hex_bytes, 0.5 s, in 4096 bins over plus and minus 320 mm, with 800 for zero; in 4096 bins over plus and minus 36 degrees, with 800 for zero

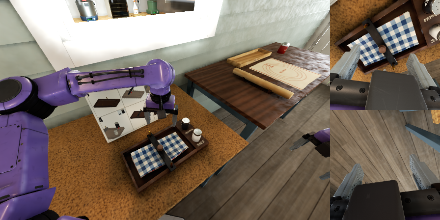R 502 433 189, -1 100 0, -26 -1 97, 94. L -15 392 332, 0 100 0, 99 0 -12, 94. Base. Camera 574, 0 70 71, 100 0 0

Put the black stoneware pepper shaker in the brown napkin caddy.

done
